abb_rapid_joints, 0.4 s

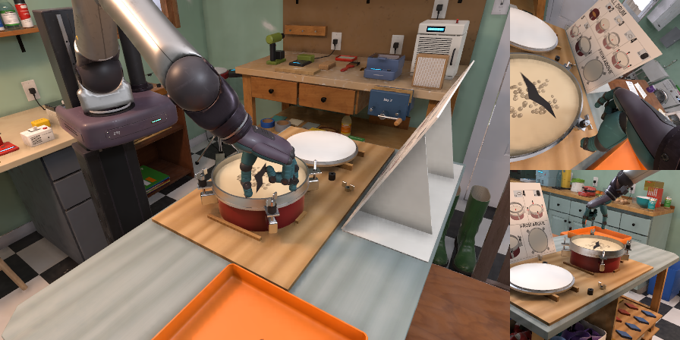R joints 10 45 6 75 39 48 -86, 663 45 134, 0 0 -100, 56 83 0, 46, tips 15 5 125, 15 88 126, 6 43 75, -10 41 66, -21 39 59. Torso joints 755. Base. Camera 1024 -319 469, -64 58 -50, 69 72 -5
MoveAbsJ [10.0,45.5,6.4,74.6,38.8,48.2,-85.7], vmax, fine, tool0;
g_MoveTo 46.1;
Set_thumb [14.9,4.5,124.9];
Set_index [14.7,87.7,125.6];
Set_middle [6.4,43.4,74.8];
Set_ring [-9.7,40.6,65.7];
Set_little [-21.0,39.4,59.1];
Set_torso [755.1];
Set_base [0.0,0.0,0.0];

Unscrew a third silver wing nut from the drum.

MoveAbsJ [10.6,48.2,7.4,74.3,39.1,46.6,-87.9], vmax, fine, tool0;
g_MoveTo 26.0;
Set_thumb [14.9,17.4,125.0];
Set_index [14.7,69.4,125.7];
Set_middle [6.3,43.1,74.7];
Set_ring [-9.7,40.6,65.5];
Set_little [-21.3,39.5,59.0];
Set_base [0.0,0.1,0.0];
